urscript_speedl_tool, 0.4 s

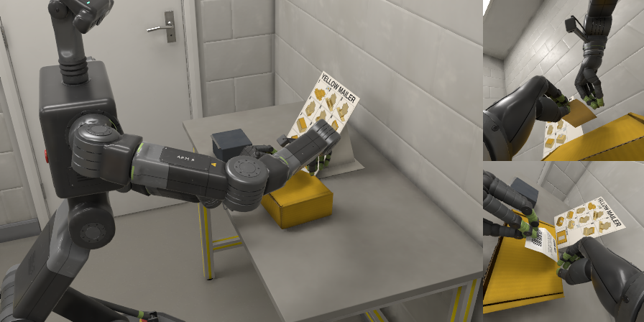R 179 863 1385, 1 99 14, 5 -14 99, 4, tips 15 37 124, 21 56 126, 4 56 125, -12 56 122, -28 58 109. L 81 843 1405, 89 22 39, -20 98 -8, 0, tips 15 -40 125, 21 -51 126, 4 -52 124, -12 -47 121, -28 -49 109. Base. Camera 1802, -1 51 86, 100 3 0

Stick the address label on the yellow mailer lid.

speedl(in_tool([-0.005, 0.018, 0.017, 0.08, 0.01, -0.03]), a=5) # right
rq_move(246) # right
set_thumb([0.000, 0.000, 0.000]) # right
set_index([0.000, 0.000, 0.000]) # right
set_middle([0.000, 0.000, 0.000]) # right
set_ring([0.000, 0.000, 0.000]) # right
set_little([0.000, 0.000, 0.000]) # right
speedl(in_tool([0.019, 0.024, 0.018, -0.20, 0.00, -0.01]), a=5) # left
rq_move(255) # left
set_thumb([0.000, 0.000, 0.000]) # left
set_index([0.000, 0.000, 0.000]) # left
set_middle([0.000, 0.000, 0.000]) # left
set_ring([0.000, 0.000, 0.000]) # left
set_little([0.000, 0.000, 0.000]) # left
set_base([0.000, 0.000, 0.000])
